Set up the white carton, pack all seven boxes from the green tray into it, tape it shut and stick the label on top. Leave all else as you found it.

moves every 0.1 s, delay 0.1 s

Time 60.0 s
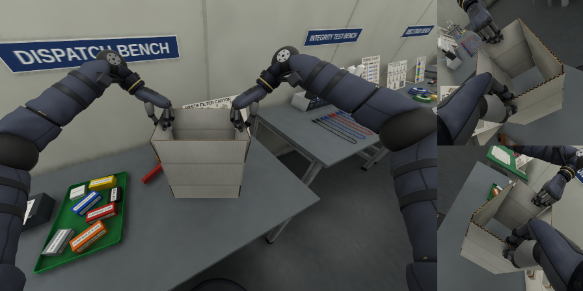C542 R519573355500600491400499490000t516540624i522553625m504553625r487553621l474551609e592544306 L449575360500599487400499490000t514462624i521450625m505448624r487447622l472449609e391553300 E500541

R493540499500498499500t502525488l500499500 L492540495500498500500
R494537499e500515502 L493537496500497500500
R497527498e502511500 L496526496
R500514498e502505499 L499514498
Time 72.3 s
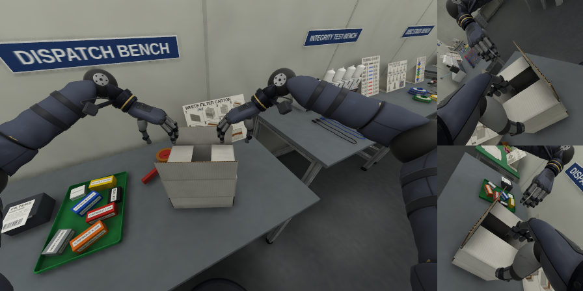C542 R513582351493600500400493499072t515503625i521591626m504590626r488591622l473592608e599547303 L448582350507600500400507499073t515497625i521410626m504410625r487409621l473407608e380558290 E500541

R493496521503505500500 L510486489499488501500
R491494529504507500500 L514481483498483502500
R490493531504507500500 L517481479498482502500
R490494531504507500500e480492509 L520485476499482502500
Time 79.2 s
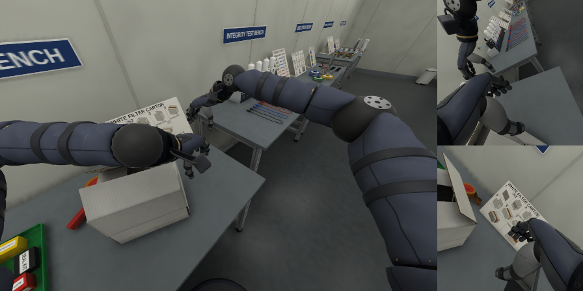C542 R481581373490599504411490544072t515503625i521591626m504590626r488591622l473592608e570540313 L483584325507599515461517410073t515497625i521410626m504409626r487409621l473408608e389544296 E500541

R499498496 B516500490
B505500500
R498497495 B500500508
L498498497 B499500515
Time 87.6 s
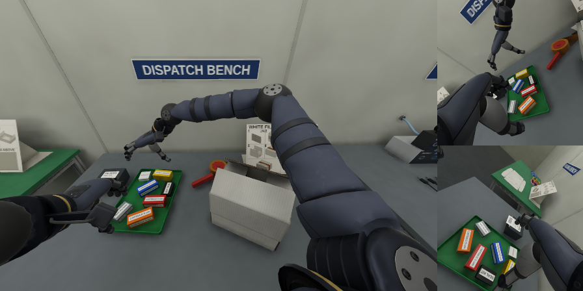C536 R435599362493600500400493499096t515476615i521621613m504625611r487626608l470622588e536535341 L435585302498599517514517403073t515497625i521410626m504409626r487409621l473408608e369546229 E468536

R539522528500503498500t500506504i500499501m500499501e526512505
R538522528500503499500t500498499i500501500m500501500e526514504
R537522528500504499500t500502501i500499501m500499501
R537522528500504498500t500491495i500503499m500501501
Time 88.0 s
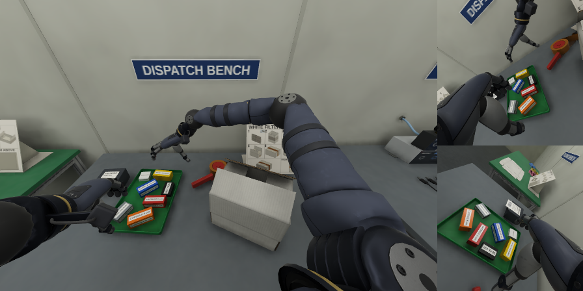C536 R452609375494600500400494504096t515474614i521623612m504626611r487626608l470622588e548541343 L435586302497599517514517403073t515497625i521410626m504409626r487409621l473408608e369547228 E468536

R537522528500503498500
R537522528500503499500e518517501
R538522527500503499500e516513500
R537522527500503499500
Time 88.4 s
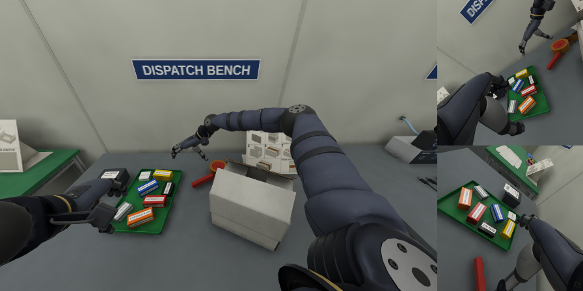C536 R469619387496600500400496509096t515468611i521625611m504626612r487626608l470622588e556548343 L435585302497599517514517403073t515497625i521410626m504409626r487409621l473408608e369547228 E468536

R537522528500503498500
R537523528500503498500
R537522528500503499500
R538522528500504499500e505517499
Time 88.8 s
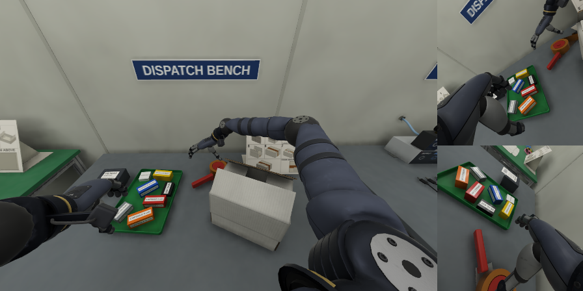C536 R486629399498600500401498513096t515468611i521625611m504626612r487626608l470622588e561558343 L435586302497599517514517403073t515497625i521410626m504409626r487409621l473408608e369547228 E468536

R537522527500504499500e499514500
R534520525501503499500e497518501
R521512516e498514500
R507504505500500499500
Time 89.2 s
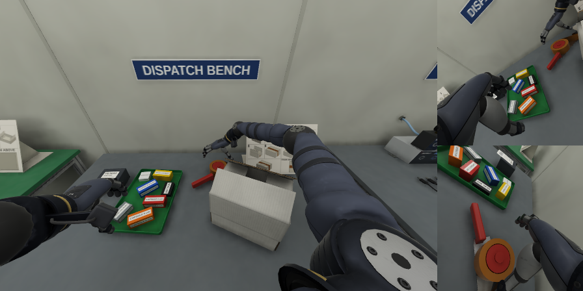C536 R500637409499600500402499517096t515468611i521625611m504626612r487626608l470622588e561564343 L435586302497599517514517403073t515497625i521410626m504409626r487409621l473408608e369547228 E468536

R499500500500500499500
hold
R500503499
R500521500
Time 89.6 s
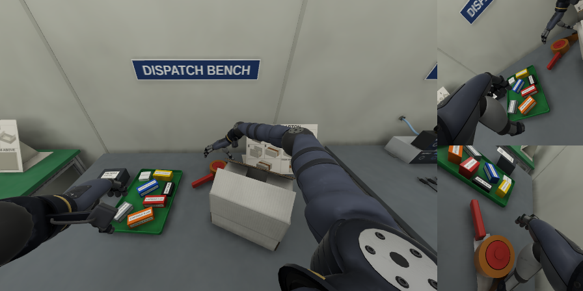C536 R500638409500600500402500517096t515468611i521625611m504626612r487626608l470622588e560565343 L435586302497599517514517403073t515497625i521410626m504409626r487409621l473408608e369547229 E468536

R499539500500501500500
R499541500
R500534500
R500524499
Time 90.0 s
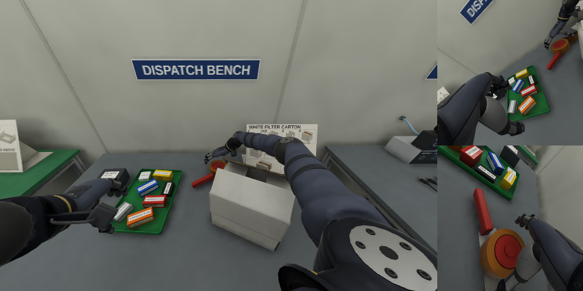C536 R500654409500600500402500518096t515468611i521625611m504626612r487626608l470622588e554576342 L435586302497599517514517403073t515497625i521410626m504409626r487409621l473408608e369546228 E468536

R500515499
R500507500
hold
hold
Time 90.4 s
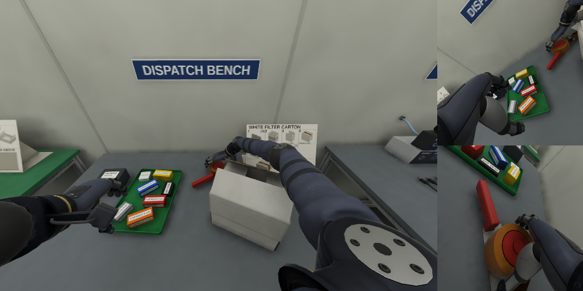C536 R500658409500600500402500518096t515468611i521625611m504626612r487626608l470622588e552579342 L435586302497599517514517403073t515497625i521410626m504409626r487409621l473408608e369547228 E468536

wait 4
R499499500
hold
hold
hold
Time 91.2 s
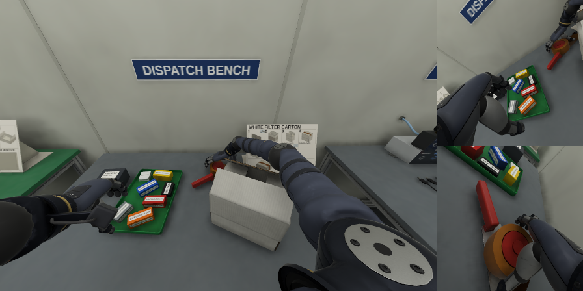C536 R500658409500600500402500518096t515468611i521625611m504626612r487626608l470622588e552579342 L435586302497599517514517403073t515497625i521410626m504409626r487409621l473408608e369547228 E468536

Rt500506504i500494504m500494504r500495504l501495505
hold
Ri500495504m500494504r500495504l501496504
Ri500496503m500495504r500495504l501496503
Ri500496503m500495503r500495503l500496504
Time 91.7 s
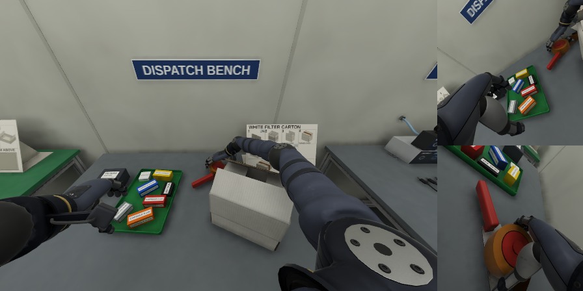C536 R499658409500600500402500518096t515474615i521618616m504619618r487620613l472616593e552579342 L435586302497599517514517403073t515497625i521410626m504409626r487409621l473408608e369547228 E468536

Rt500501500i500495503m500495503r500495503l500496503
Rt500503502i500495503m500495503r500495503l500496504
Rt500504503i500496503m500496503l500495503
Rt500504503i500501500m500496503r500496503l500495504
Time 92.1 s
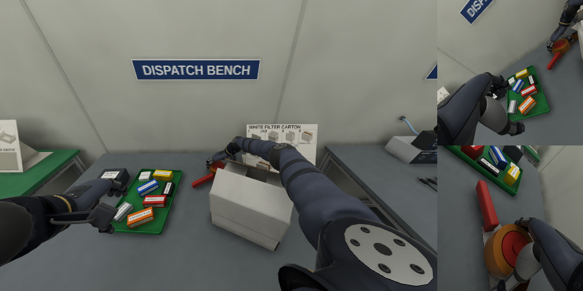C536 R499658409500600500402500518096t515477617i521614620m504613622r487614617l472610598e552579342 L435586302497599517514517403073t515497625i521410626m504409626r487409621l473408608e369547228 E468536

Rt500505503m500495503r500496503l500495504
Rt500504502m500495503r500496503l500495503
Rt500506503m500495501r500495502l500495503
Rt500506503m500499500r500494501
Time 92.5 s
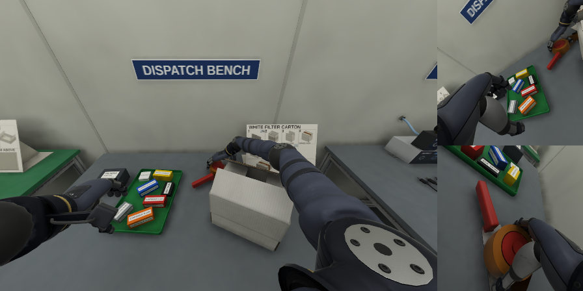C536 R499658409500600500402500518096t515482620i521615619m504609625r487609621l472603603e552579342 L435586302497599517514517403073t515497625i521410626m504409626r487409621l473408608e369547228 E468536

Rt500505503r500494501l500500501
Rt500510502i500493503m500495501r500499500
Rt500521504i500487505m500490502r500499501
Rt500530504i500483505m500487502r500497501
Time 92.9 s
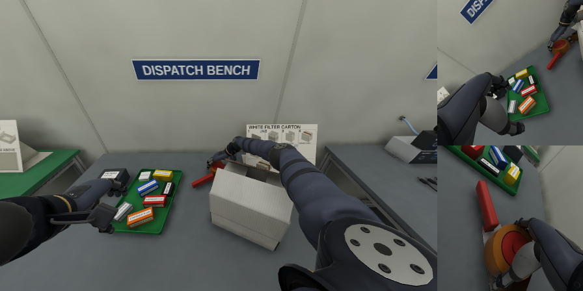C536 R499658409500600500402500518096t516489622i521612621m504608625r487605621l472602604e552579342 L435586302497599517514517403073t515497625i521410626m504409626r487409621l473408608e369547228 E468536

Rt500525503m500487501r500494502
Rt499524503i500486504m500486502r501493501
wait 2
R499479499 L504496509501499500500t500509500i500491500m500491500r500492500l500493497
R498458497 L508491519502498499500t500515498i500487499m500484499r500487500l500490495
R496449493 L511489522503497499500i500490499m500487499
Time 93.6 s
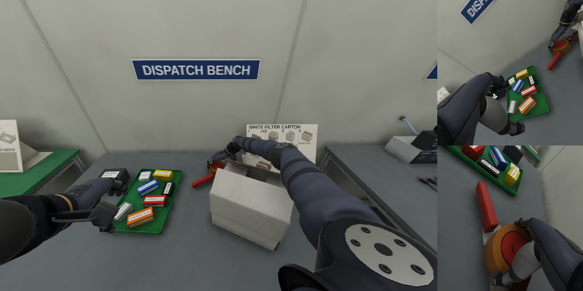C536 R499652409500600500402500518096t516491623i521610621m504608625r487605621l472602604e558572342 L436584305498598518516518403084t515503625i521403626m504404626r487404622l473405607e371546232 E468536

R494450484500501500500t497523502m500484501r501492502 L511489521503497499500i500495499r501494500l499493497
R491452478 L510489520503497499500i500497499r500496500
R489454476500501501500 L509489520503497499500t500501500l499495497
R489455476 L509489521503497499500r500499500
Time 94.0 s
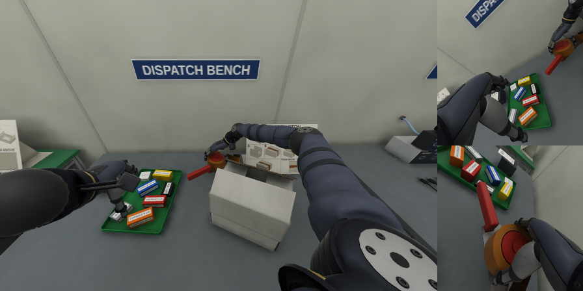C536 R496632401500600500402500519096t517492623i521612620m504610625r487606621l472602604e569559341 L440580315498598522521521405096t515512623i521395624m504394625r487394621l472397603e376544242 E468536

R490455477499501500500t495522502i499484505m501482502e516474493 L509489522503497499500
R490455476499501500500e512475494 L510489521502497499500l500500501
R490456475e511477494 L510489520502497499500e513493517
R490456476500501500500e509479494 L510490520503497499500e514492516
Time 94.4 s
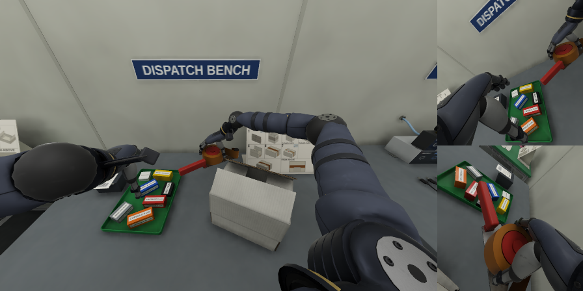C536 R491612391500600500402500521096t516491623i521612620m504610625r487606621l472602604e575548338 L445575324499597524525524406096t515513623i521395624m504394625r487393621l472395602e381541250 E468536

R489455476e507481494 L509490521503497499500
R489455476t494522502r502490502e505481494 L509489521503497499500
R490456476499501500500e502481495 L510489521503497499500l499498499
R490456476l501500500e503482494 L510489521503497499500
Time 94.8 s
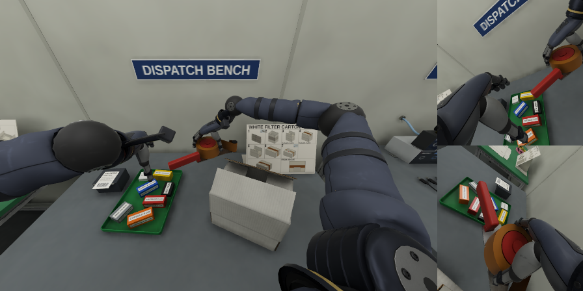C536 R487593381500600501402500522096t515491623i521612620m504610625r487606621l472602604e578540335 L449570334499596528530527408096t515513623i521395624m504394625r487393621l472398603e388538258 E468536

R490456476e500482495 L510489521503498499500
R489456476500501500500e498481495 L510489521503498499500
R490459477t495521502l500499501e498482495 L509490519503497499500
R494474486 L505494511
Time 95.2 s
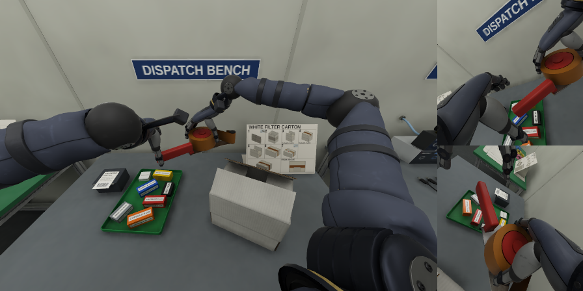C536 R482574370500600500403500524096t515491623i521612620m504610625r487606621l473602603e577532333 L454565344500595532534530411096t515513623i521395624m504394625r487393621l472396602e395536264 E468536

R498490495 L501498503
Rl500501500 L500500500501500500500
hold
Rt496520502l500498501
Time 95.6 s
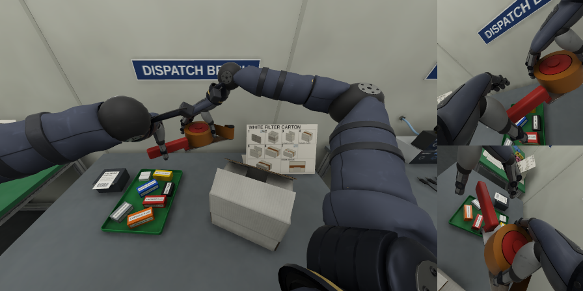C536 R481570368501600500403501524096t515491623i521612620m504610625r487606621l472602603e577531332 L455565346500594533535531412096t515513623i521395624m504394625r487393621l472396602e395536264 E468536

Rl500499500
R500498499500500501500
hold
L499500498
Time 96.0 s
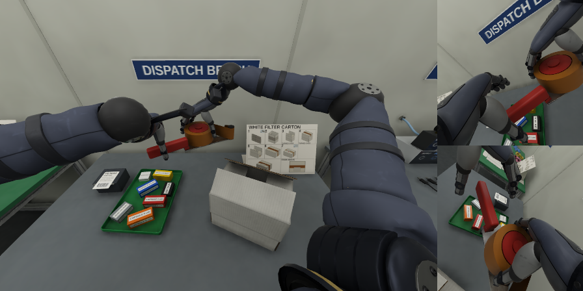C536 R481570368500600500403500524096t515491623i521612620m504610625r487606621l472601604e577531332 L455565346500594533535531412096t515513623i521395624m504394625r487393621l472396602e395536264 E468536

hold
R500499499
hold
Rt496520502m500481502r502489502l501501500
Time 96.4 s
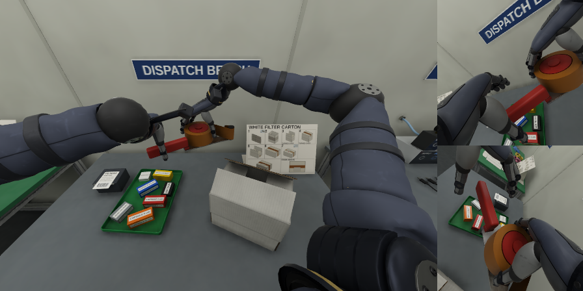C536 R481571368500600500403500524096t515491623i521612620m504610625r487606621l472601604e577531332 L454565346500594533535531412096t515513623i521395624m504394625r487393621l472396602e395537264 E468536

hold
hold
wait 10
Rt497519502i498485505r502488503
hold
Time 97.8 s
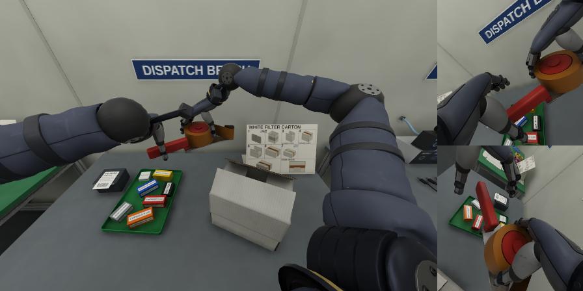C536 R481571368500600500403500524096t515491623i521612620m504610625r487606621l472602604e577531332 L454565346500594533535531412096t515513623i521395624m504394625r487393621l472396602e395537264 E468536

hold
hold
Rr502490502
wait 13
L501517499500499498500
L502535499501499497500
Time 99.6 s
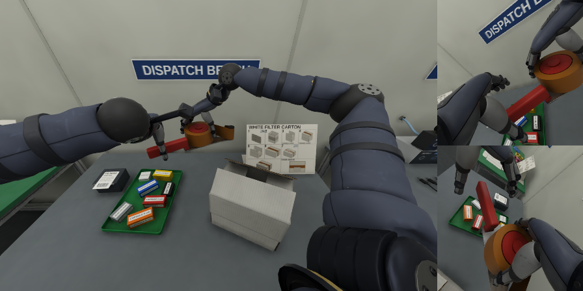C536 R481571368500600500403500524096t516491623i521612620m504610625r487606622l472602604e577531332 L454565346500594533535531412096t515513623i521395624m504394625r487393621l472396602e395538264 E468536

L501538499
L500532499
L501523499e499510501
L501515499
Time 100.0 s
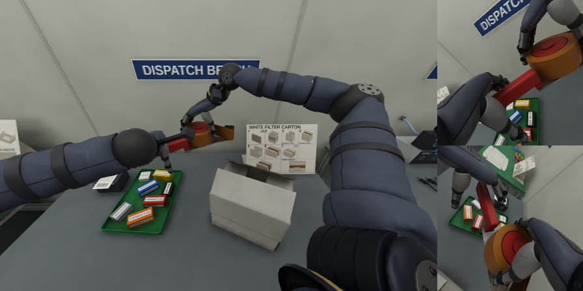C536 R481571368500600500403500524096t516491623i521612620m504610625r487606622l472602604e578531332 L455581346502594534537531412096t515513623i521395624m504394625r487393621l472396602e394546265 E468536

Rt495520502i499485505r503490502l500499501 L501507499
hold
Rm500481502l500496502
Rl500498501 L500500499
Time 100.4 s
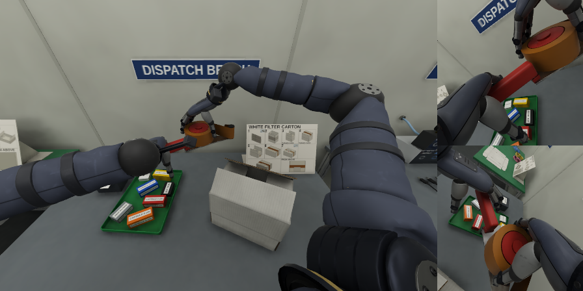C536 R481570368500600500403500524096t515491623i521612620m504609625r488606622l472600605e577531332 L455584346502594534537531412096t515513623i521394624m504394625r487393621l472396602e394547265 E468536

L500500499
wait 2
Li500496499
Lt514491503i500494498m500497500
Lt544466499i502485493m500485498r499494498l500499499
Lt558436482i504473482m500471492r498482493l497496498
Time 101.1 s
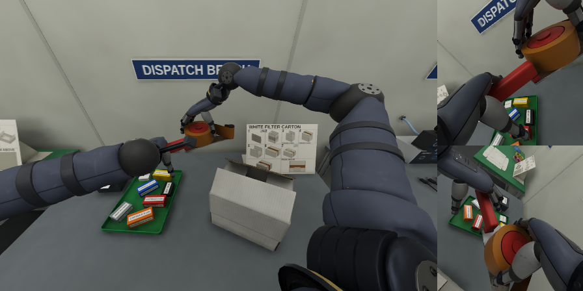C536 R481570368500600500403500523096t515490623i521612620m504609625r488606622l472600605e577531332 L455584346502594534537531412096t535501625i522386621m504388625r487392621l472396602e394547265 E468536

Ri498486504m501481502r503489502 Lt540416462i505472478m501464483r497475487l493489492
Lt497417454i503483485m501475485r496471479l491481483
Lt481446467l492488488
Lt483468482m500492492l496494493
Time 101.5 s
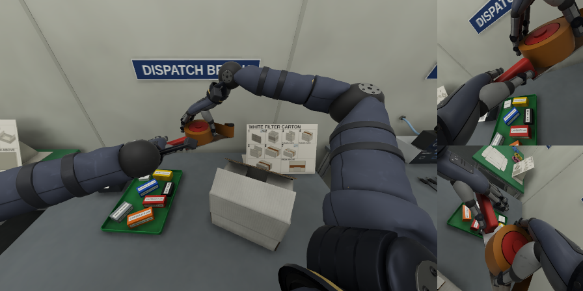C536 R481569369499600501403499524096t512491623i521611620m503610625r487607621l471602604e577531332 L456585345501594533533531411054t587426583i526361602m504353608r483358601l463380589e393547265 E468536

Rt500520502i498488504 Lt480480497i500515511m500501501r499498498
Lt474486507i497563517m500545520r501517514l500503503
Lt467495513i496593487m500596505r504572520l507538517
Lt456503514i498577449m501598457r507602484l513574500
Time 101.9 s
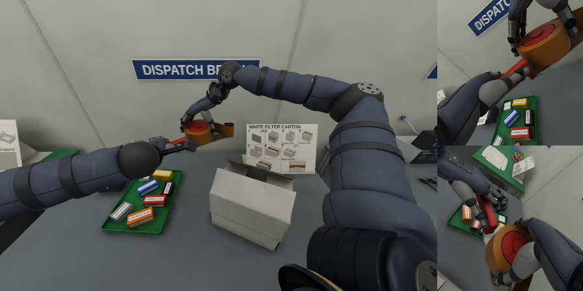C536 R481570368500600500403500524096t515492623i521612620m503610625r487607621l472601604e577531332 L456584345502594534532532411003t581431594i522423618m504404626r484385617l464391599e393547265 E468536

L496500501499495498500t452501508i499535447m502556439r506579447l514573464
Rt500518502i498491503m498479502r501488503 Lt456492502r503532447l504539451
Rt499517502i498491503m497479502r500487503l500503498 Lt480493493i500503477m500500482l506508469
Lt492498497i500499478m499498484r500499487l503499486
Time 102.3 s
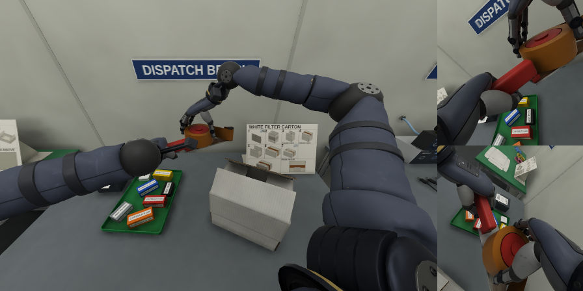C536 R481570367501600499402501522096t515492623i520607622m507608626r489605622l473599605e577531333 L455584346499595533534531411000t536437604i521459581m506463578r490465574l476465570e394547266 E468536

R502501503t499514502i499493502m498486502r500492502 Lt495497496i500497478m499496483r500498486l502498485
Rt499506502i500498501m499495501r500497501l500501500 Lt498498496i500496477m499495483r500497484l502497483
Rt500501500i500501499m500501499r500502499l499500500 Lt500498496i500494476m499494482r500496483l503496482
Rt500500501i500503498m500503498r500503498l500501499 L499496499t500498499i499494478m499492483r499495483l502494482
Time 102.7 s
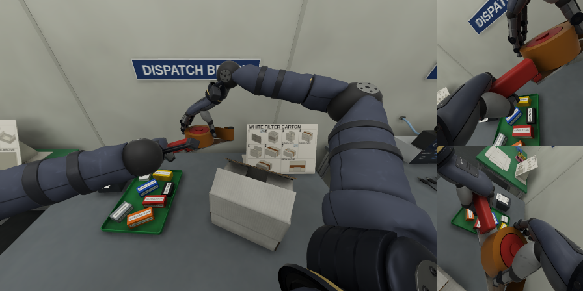C536 R481570368501600499403501523096t516489623i520607622m507609626r489605622l472599605e576531333 L455585346498595532535531411000t534437601i521462578m506464575r491467572l477467569e395546266 E468536

Rt500499500i500504498m500504498r500504498l500502499 Lt500498500i500493477m499491483r499493483l502493481
Rt500498500i500505498m500504498r500504498 Lm498491481r498492482l501492481
Rt499489495i500510493m499509493r500509494l500514490 Lt500498500m498490482r498492482l501491479
Rt499480488i500514490m498512490r499519487l499518486 Li500491480m499490483r498492483
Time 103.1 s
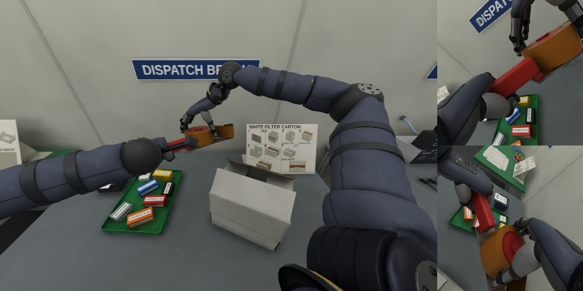C536 R481570368500600500403500524096t516484622i521615618m506615622r489612619l472605602e577531332 L455584346500595532536530412000t535437603i520463575m505465572r491468568l479469565e394547266 E468536

Rt501481488i500513490m498509492r499515490
Rt500490492i500509493m499506494r499508494l498509492 Li500491479m499490483
Rt499498497i500503498m499503497 Lr498491482l499489481
Rt499501500i500498502
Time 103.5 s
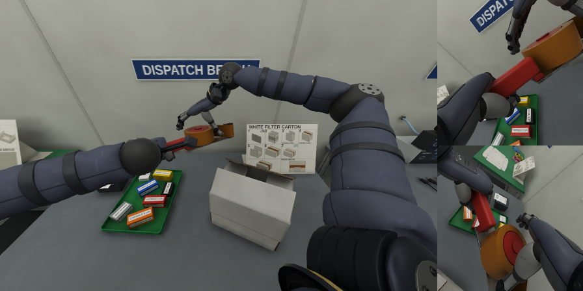C536 R481570368500600500403500524096t515467610i521628608m505625612r488626608l470621588e577531332 L455584346501595533536530412000t535437603i520464574m505466572r491469568l479469565e394547266 E468536

Li500492479
Li500492478r498491482
Ll500489480
hold
Lm499490483
Li500492478r497491481
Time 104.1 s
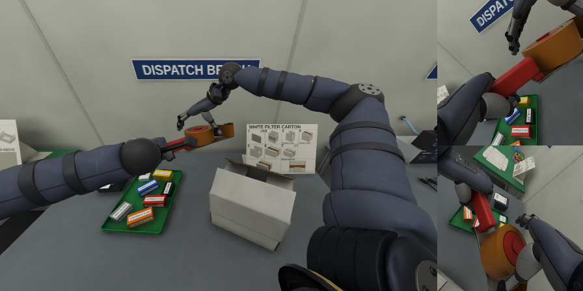C536 R481570368500600500403500524096t515468611i521625611m504626612r488626608l470621588e577531332 L455584346501595533536530412000t536438603i520464574m506466571r491470567l480470565e394547266 E468536

hold
hold
hold
Li501491478
hold
Lr498491481
hold
hold
Ll499489480
Lm498490483
hold
Li500491478
hold
hold
Ll498489481
hold
hold
hold
hold
hold
hold
hold
hold
Lm499489483
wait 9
R500499499
hold
Ll498489481
hold
R500499499
R500497499
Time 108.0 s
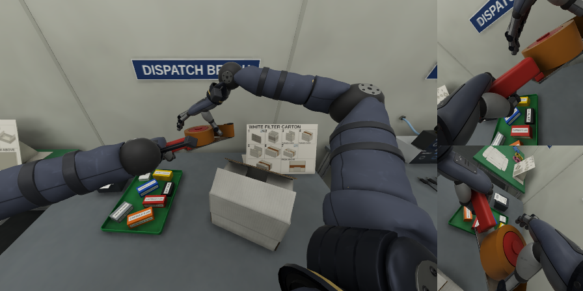C536 R481570368500600500403500524096t515468611i521625611m504626612r488626608l470621588e577531332 L455584346501595533536530412000t536438603i520465573m505466571r491470567l479471564e394547266 E468536

R500480499
R501462500e494485497
R508459503500498500500e497486496
R518467506500496500500
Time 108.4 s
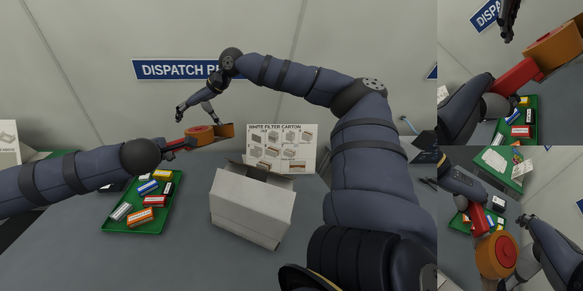C536 R483557369500600500403500522096t515468611i521625611m504626612r488626608l470621588e576527331 L455584346501595533536530412000t536438603i520465573m505466571r491470567l479471564e394547266 E468536

R530479511500494500500 Li501491478m499489484
R541489517500492500500
R546494519500490500500
R546495518500490499500e512505495
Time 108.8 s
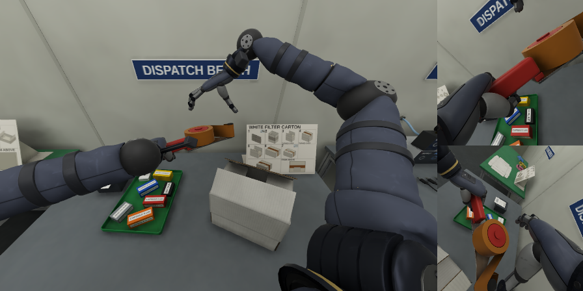C536 R499551375499600500401499511096t515468611i521625611m504626612r488626608l470621588e582531330 L455584346501595533536530412000t536438603i520465573m506466571r491470567l479471564e394547265 E468536

R545494518500490499500
R542494516500491500500 Ll499489481
R527497510500494500500
R510499504500498499500
